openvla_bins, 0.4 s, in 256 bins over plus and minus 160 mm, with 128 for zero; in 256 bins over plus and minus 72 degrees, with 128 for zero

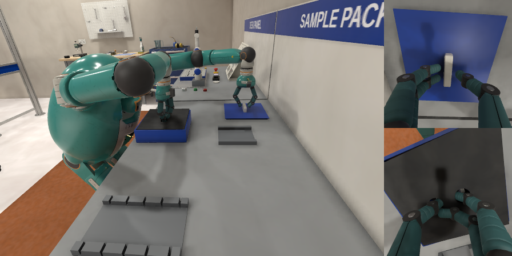R -110 -43 870, 1 88 48, 37 -45 81, 3, tips 0 -16 147, 12 19 148, -12 -11 128. L 267 -123 1038, 6 90 43, -99 0 13, 28, tips 0 23 145, 12 -22 146, -12 -22 147. Base. Camera 1247, -5 -90 -43

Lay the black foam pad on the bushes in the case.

127 133 132 125 130 126 0 128 128 128 128 128 128 128 128 128 129 137 132 128 128 128 57 128 128 128 128 128 128 128 128 128 128 128 128
